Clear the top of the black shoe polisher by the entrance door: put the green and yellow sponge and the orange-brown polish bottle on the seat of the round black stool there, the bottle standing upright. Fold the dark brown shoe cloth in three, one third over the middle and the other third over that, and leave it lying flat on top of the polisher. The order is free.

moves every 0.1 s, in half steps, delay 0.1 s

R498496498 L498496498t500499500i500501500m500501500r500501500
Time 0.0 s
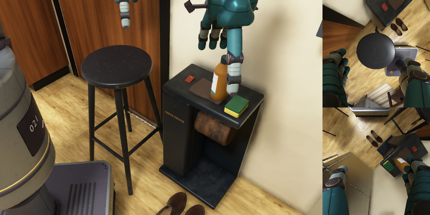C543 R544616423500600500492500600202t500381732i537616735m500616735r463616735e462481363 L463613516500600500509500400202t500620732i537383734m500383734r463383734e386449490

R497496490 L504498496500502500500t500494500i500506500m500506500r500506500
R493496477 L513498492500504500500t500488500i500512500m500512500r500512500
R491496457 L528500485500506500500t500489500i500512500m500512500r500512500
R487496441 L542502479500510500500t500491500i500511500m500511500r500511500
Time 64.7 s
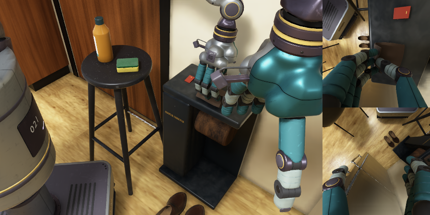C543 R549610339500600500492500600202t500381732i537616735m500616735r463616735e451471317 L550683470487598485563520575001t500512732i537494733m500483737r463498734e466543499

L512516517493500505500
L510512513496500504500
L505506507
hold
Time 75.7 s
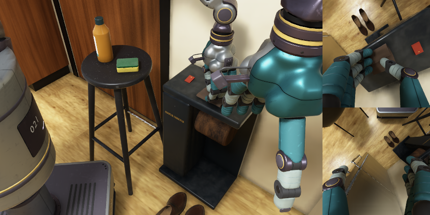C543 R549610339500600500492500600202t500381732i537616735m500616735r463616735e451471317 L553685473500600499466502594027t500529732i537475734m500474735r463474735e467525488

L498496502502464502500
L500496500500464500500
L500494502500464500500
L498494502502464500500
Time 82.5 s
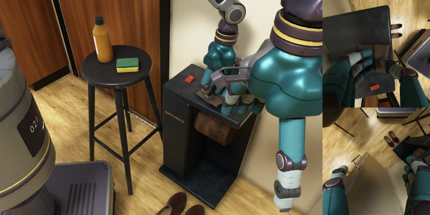C543 R549610339500600500492500600202t500381732i537616735m500616735r463616735e451471317 L554688475494600494421492439026t500529732i537474735m500474734r463475734e474529472

L496500500500530500500
L496500500500530500500t500499500
L496502500500530500500
L496502502500530500500m500499500r500498500
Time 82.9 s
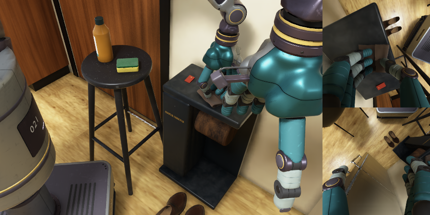C543 R549610339500600500492500600202t500381732i537616735m500616735r463616735e451471317 L554688476492600496409492460025t500528732i537474735m500474734r463475735e474529473

L496500500498530500500
L496500500498532502500
L498500500500532502500t500501500
L498502500500530500500
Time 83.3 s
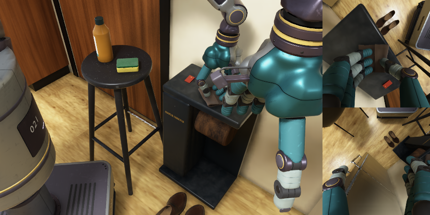C543 R549610339500600500492500600202t500381732i537616735m500616735r463616735e451471317 L554688476491600497403491478025t500528732i537474735m500474734r463474734e474530474

L496502500500530500500
L496502502500530500500m500499501
L496500500500530500500r500498501
L496502500500530500500i500500499
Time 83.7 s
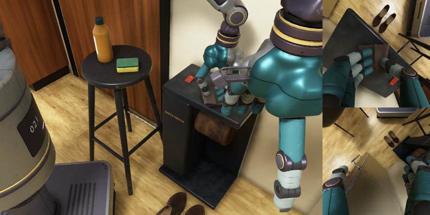C543 R549610339500600500492500600202t500381732i537616735m500616735r463616735e451471317 L554688476491600499400491500026t500528732i537474735m500474734r463474734e474531475

L496502500500530502500i500500499
L496502502500530502500i500501500
L496502502500530500500i500500501
L496500500500530500500
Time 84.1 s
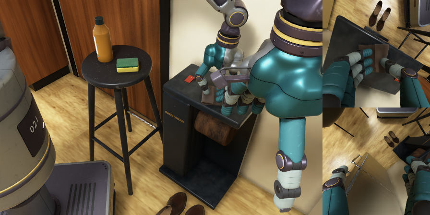C543 R549610339500600500492500600202t500381732i537616735m500616735r463616735e451471317 L554688477491600501403491521026t500528732i537474734m500474735r463474734e474531475

L496500500500532500500
L498502500500532502500
L498502502500530502500r500499501
L496500500500530500500t500501500
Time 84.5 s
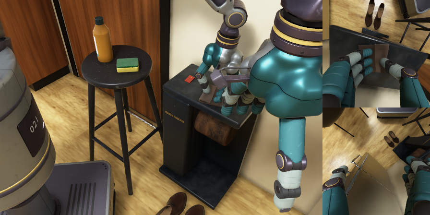C543 R549610339500600500492500600202t500381732i537616735m500616735r463616735e451471317 L554688477492600503411491544026t500528732i537474735m500474735r463474735e473531476

L496500500500530500500
L496502500500530500500
L498502500500530502500m500499500
L498500500500530502500
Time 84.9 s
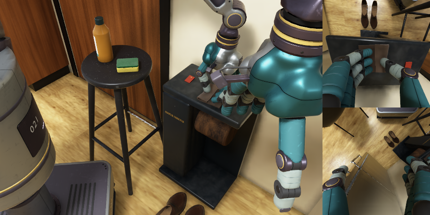C543 R549610339500600500492500600202t500381732i537616735m500616735r463616735e451471317 L554688477493600505421491560026t500529732i537474735m500474735r463475735e473530477

L498500502500530500500
L498502502500530500500
L498500502500532500500i500499500
L498500500500532500500
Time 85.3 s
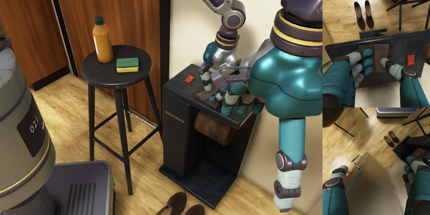C543 R549610339500600500492500600202t500381732i537616735m500616735r463616735e451471317 L554688478494600506436491576026t500529732i537474735m500474734r463475735e473530478

L498500500500530500500r500497500
L498502500500530502500
L498502500500530502500
L498500500500530500500t500499500r500498501
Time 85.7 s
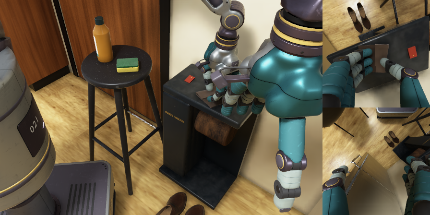C543 R549610339500600500492500600202t500381732i537616735m500616735r463616735e451471317 L555688478495600508454491588026t500529732i537474734m500474734r463474734e472530479

L496500500500530500500
L496500500500530500500
L496502500500530500500
L496502498500530500500i500500501
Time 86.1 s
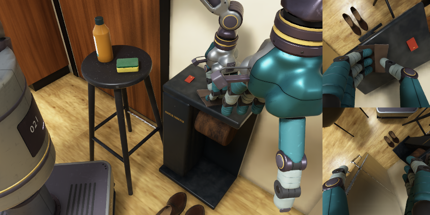C543 R549610339500600500492500600202t500381732i537616735m500616735r463616735e451471317 L555688478497600508474491596026t500528732i537474734m500474734r463474735e471529481

L496502498500530500500m500499501
L498500498500530500500t500501501
L498500498500532500500
L496502498500532500500
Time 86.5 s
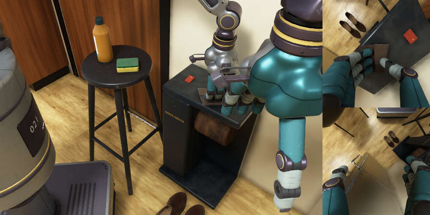C543 R549610339500600500492500600202t500381732i537616735m500616735r463616735e451471317 L555688478499600509495491600026t500528732i537474735m500474735r463474735e471529483

L496502500500530500500
L496502500500530500500
L496500500502530500500r500499501
L496500498502530500500i500500499
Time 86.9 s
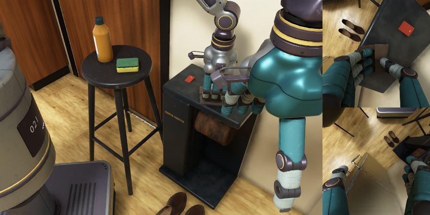C543 R549610339500600500492500600202t500381732i537616735m500616735r463616735e451471317 L555688477501600508517492598026t500529732i537474735m500474735r463474735e470528485

L496502496500530500500t500500499m500499500
L495502495500530500500
L493500493500530500500
L491500489500530500500
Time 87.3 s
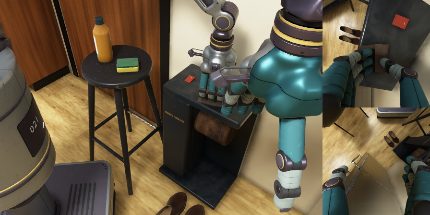C543 R549610339500600500492500600202t500381732i537616735m500616735r463616735e451471317 L554688476503600508540491591026t500528732i537475734m500474735r463475735e469527487

L489502489500530502500
L488502487500530500500i500499501r500498500
L482502482500526500500
L475502473500522500500
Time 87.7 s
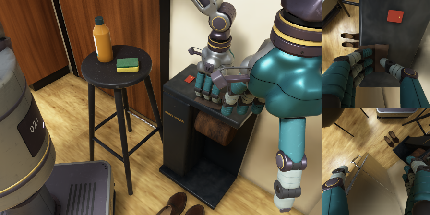C543 R549610339500600500492500600202t500381732i537616735m500616735r463616735e451471317 L552688474505600508558491581026t500529731i537475734m500475734r463475734e467526489

L474502471500514502500t500500501m500498501r500497501
L477502473500508502500r500497501
L484502482500504500500
hold
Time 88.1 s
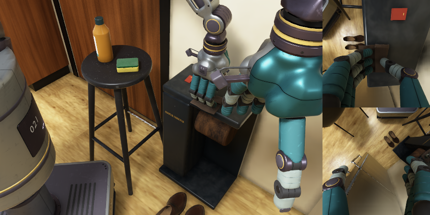C543 R549610339500600500492500600202t500381732i537616735m500616735r463616735e451471317 L548688468505600507564491576026t500529732i537475734m500475734r463475734e467523487

Li500498501r500497501
L496504500m500497501
L498496500500500500500
hold
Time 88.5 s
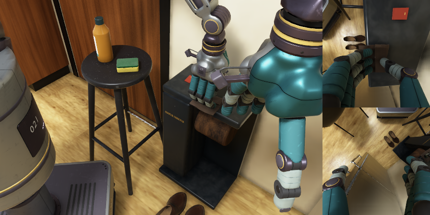C543 R549610339500600500492500600202t500381732i537616735m500616735r463616735e451471317 L548688468505600507564491576026t500529732i537475734m500475734r463474734e467523487

L496494500
L496486500500500502500m500499500
L498476500
L500476500m500501500r500501500
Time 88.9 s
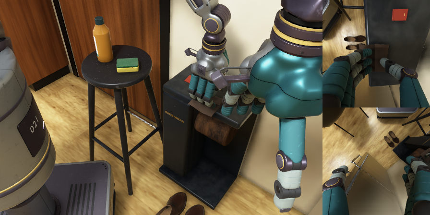C543 R549610339500600500492500600202t500381732i537616735m500616735r463616735e451471317 L548685468505600507564491576028t500529732i537473735m500472735r463472735e466521487

Li500501500r500502500
Li500501499
hold
Lm500501500
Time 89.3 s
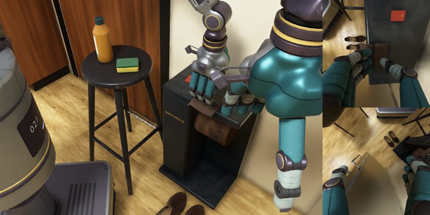C543 R549610339500600500492500600202t500381732i537616735m500616735r463616735e451471317 L548684468505600507564491576027t500529732i537475734m500474735r463474735e466521488

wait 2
L496494496504500496500t500503499i500497500m500497499r500497499
L493492495505500493500t500507499i500493500m500493499r500493499
L491488489511502491500
L488488487515500488500m500496500r500496500
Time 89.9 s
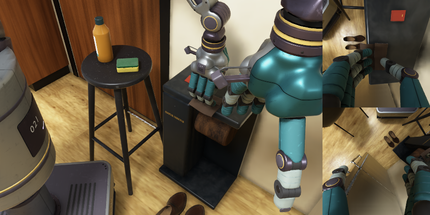C543 R549610339500600500492500600202t500381732i537616735m500616735r463616735e451471317 L548684468507599509564489576031t500531732i537472734m500472734r463471734e466518486

L486488482518500484500t500502500
L484488482522500483500
L484486480524500483500
L483486478524500483500
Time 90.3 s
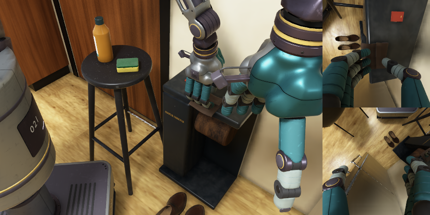C543 R549610339500600500492500600202t500381732i537616735m500616735r463616735e451471317 L546683465518596520562474574039t500535732i537468734m500468734r463468734e468508471

L481492476524500483500
L479498476524500483500
L477504477524500483500
L477508477526500483500
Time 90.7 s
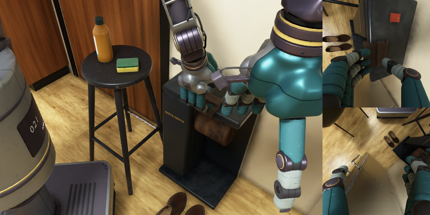C543 R549610339500600500492500600202t500381732i537616735m500616735r463616735e451471317 L542681461531588535557453568039t500535732i537468734m500468734r463468734e470503439

L477508475526500483500
L477512475524500483500
L479520478524500481500
L484532482524500481500
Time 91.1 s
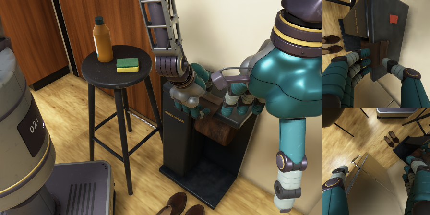C543 R549610339500600500492500600202t500381732i537616735m500616735r463616735e451471317 L539683457540579547551438560039t500535732i537468734m500468734r463468734e471508425

L490542487522500483500
L493544493518500486500
L494536497513500488500
L496524498509500491500
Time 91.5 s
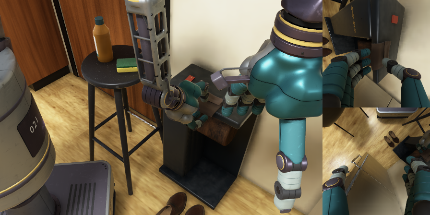C543 R549610339500600500492500600202t500381732i537616735m500616735r463616735e451471317 L537692454549564559541424549039t500535732i537468734m500468734r463468734e474527408

L498512500
hold
hold
hold
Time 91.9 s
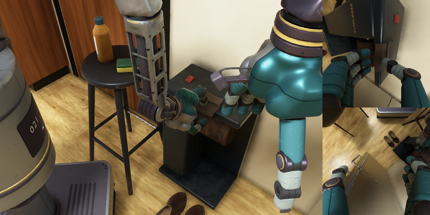C543 R549610339500600500492500600202t500381732i537616735m500616735r463616735e451471317 L537694454551561561539421547039t500535732i537468734m500468734r463468734e474531406

hold
hold
L498498504
hold
hold
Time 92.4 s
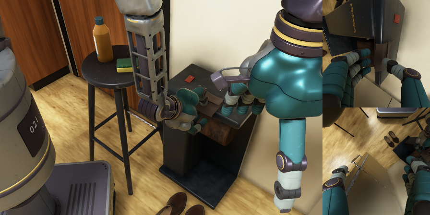C543 R549610339500600500492500600202t500381732i537616735m500616735r463616735e451471317 L537694454551561560539421547039t500535732i537468734m500468734r463468734e474531406

hold
Lt500503500i500497500m500497500r500497500
L498496504
L499496506502500500500
L499498508
L499500508502500498500
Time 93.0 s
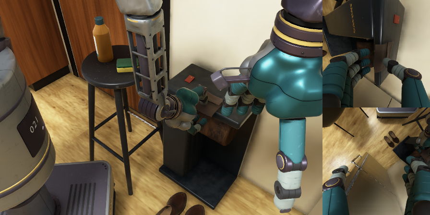C543 R549610339500600500492500600202t500381732i537616735m500616735r463616735e451471317 L537694455551561561539421547045t500538732i537465734m500465734r463465734e474531406

L499498510502500498500
L501498510
L503496512
L505498511
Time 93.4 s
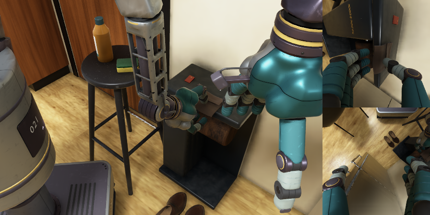C543 R549610339500600500492500600202t500381732i537616735m500616735r463616735e451471317 L537695456551560561539420546045t500538732i537465734m500465734r463465734e475532407

L505498511
L505496509
L505494509
L505492507
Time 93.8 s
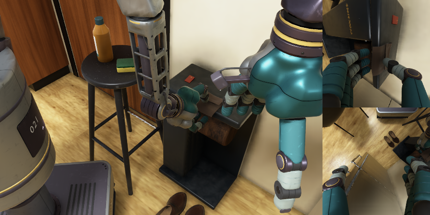C543 R549610339500600500492500600202t500381732i537616735m500616735r463616735e451471317 L539695458551560561539420546045t500538732i537465734m500465734r463465734e475532408

L503492506
L500490504
L498488502
L498486502
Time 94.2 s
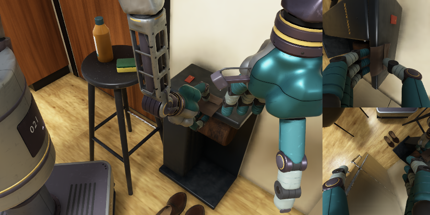C543 R549610339500600500492500600202t500381732i537616735m500616735r463616735e451471317 L539694459551560561539420546045t500538732i537465734m500465734r463465734e475531408

L498486500
L498486502
L498486502
L498486502
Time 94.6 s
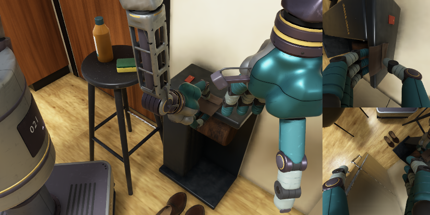C543 R549610339500600500492500600202t500381732i537616735m500616735r463616735e451471317 L539691459551560561539420546045t500538732i537465734m500465734r463465734e474528409

L500484500
L500484500
L498486500
L496488502
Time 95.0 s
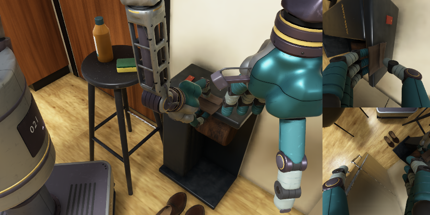C543 R549610339500600500492500600202t500381732i537616735m500616735r463616735e451471317 L540689459552560561539420546045t500538732i537465734m500465734r463465734e474527409

L498490502
hold
L498496500
hold
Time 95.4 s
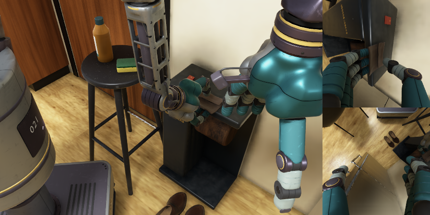C543 R549610339500600500492500600202t500381732i537616735m500616735r463616735e451471317 L540687459551560561539420546045t500538732i537465734m500465734r463465734e474525409

hold
hold
L498498500t500496500i500505500m500504500r500504500
L496498498
L494498497t500496500m500504500r500504500
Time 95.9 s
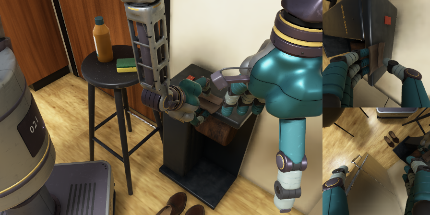C543 R549610339500600500492500600202t500381732i537616735m500616735r463616735e451471317 L539687459551560561539420546042t500537732i537467734m500466734r463466734e474525409

L494498497t500496500i500505500m500504500r500504500
L496500496t500496500i500505500m500504500r500504500
L496500498t500496500m500504500r500504500
Lt500496500i500505500m500504500r500504500
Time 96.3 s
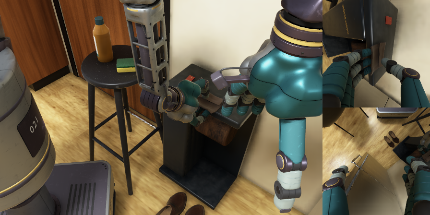C543 R549610339500600500492500600202t500381732i537616735m500616735r463616735e451471317 L539688458551560561539420546031t500531731i537473734m500472734r463472734e473526408

Lt500496500i500505500m500504500r500504500
Lt500496500m500504500r500504500
Lt500496500i500505500m500504500r500504500
Lt500496500i500505500m500504500r500504500
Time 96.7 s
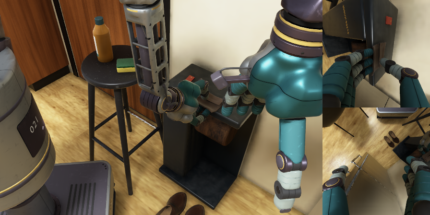C543 R549610339500600500492500600202t500381732i537616735m500616735r463616735e451471317 L538688458551560561539420546023t500527731i537478734m500476734r463476734e473526408

Lt500496500i500505500m500504500r500504500
Lt500496500i500505500m500504500r500504500
Lt500496500i500505500m500504500r500504500
Lt500496500i500505500m500504500r500504500
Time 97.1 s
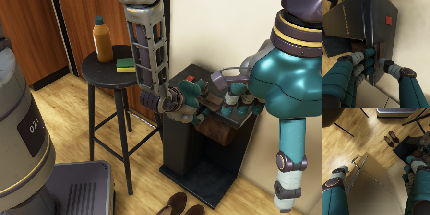C543 R549610339500600500492500600202t500381732i537616735m500616735r463616735e451471317 L539688458551560561539420546014t500523731i537484734m500481734r463480734e473526408

Lt500496500i500505500m500504500r500504500
Lt500496500i500505500m500504500r500504500
Lt500496500i500505500m500504500r500504500
Lt500496500i500505500m500504500r500504500
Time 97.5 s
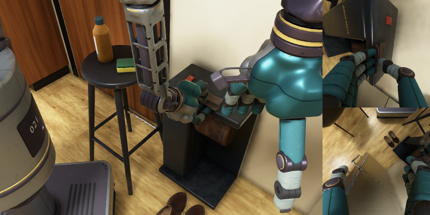C543 R549610339500600500492500600202t500381732i537616735m500616735r463616735e451471317 L539688458551560561539420546005t500518731i537490735m500485734r463485734e473526408

Lt500496500i500505500m500504500r500504500
Lt500496500m500505500r500504500
Lt500495500m500506500r500504500
Lt500499499m500502499r500504500
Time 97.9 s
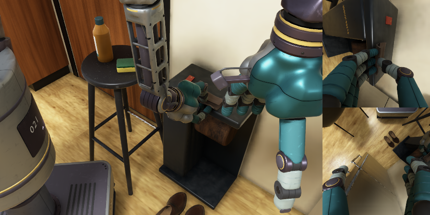C543 R549610339500600500492500600202t500381732i537616735m500616735r463616735e451471317 L539688458551560561539420546002t500517733i537495735m500487736r463490734e473526408

Lt500499499r500505500
Lt500495498i500501500m500505498r500500499
Lt500493498i500502499m500506498r500500499
Lt500491497i500503499m500507498r500500499
hold
